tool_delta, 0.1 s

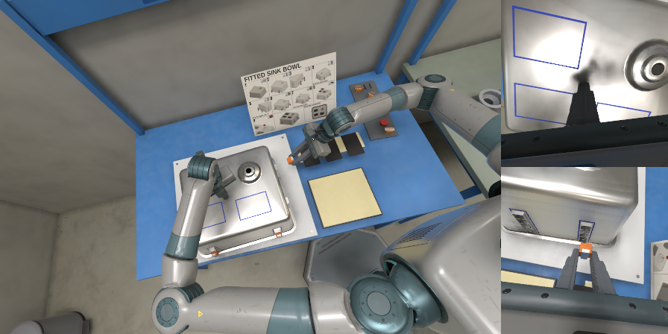R 60 899 411, -56 82 -14, -26 -2 96, 23. L -209 832 248, -1 100 0, 82 0 57, 0. Base. Camera 1018, -12 91 39, 99 13 0

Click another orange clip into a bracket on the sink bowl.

R513495507501502502490 L499502519499500500500 B500500500
